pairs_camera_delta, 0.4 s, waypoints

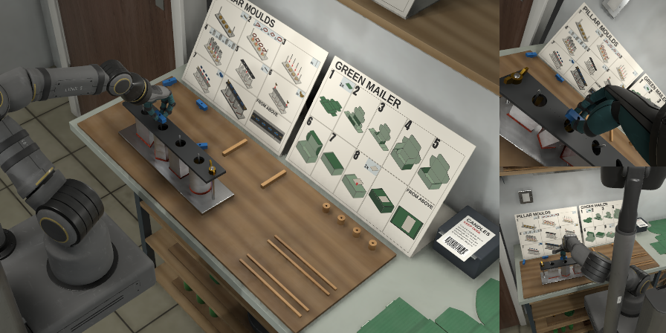R -221 -127 1807, -1 65 76, 80 -45 40, 8, tips 12 28 104, 20 49 106, 6 50 105. Base. Camera 1349, 1 -70 -71

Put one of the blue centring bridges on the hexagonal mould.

position x=+3 y=+10 z=+7 grip=-8 thumb thumb_x=+2 thumb_y=+7 thumb_z=-1 index index_x=-1 index_y=-4 index_z=-1 middle middle_x=+0 middle_y=-3 middle_z=-2
